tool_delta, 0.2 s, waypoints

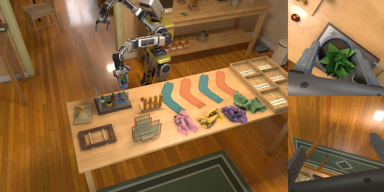R -360 1130 2042, -22 96 -20, 73 29 62, 110. L -120 1203 1388, 20 95 -22, -73 0 -68, 55. Base. Camera 1449, 2 69 72, 100 -3 0

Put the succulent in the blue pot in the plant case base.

R500500500 L458509535503500486490 B500500500
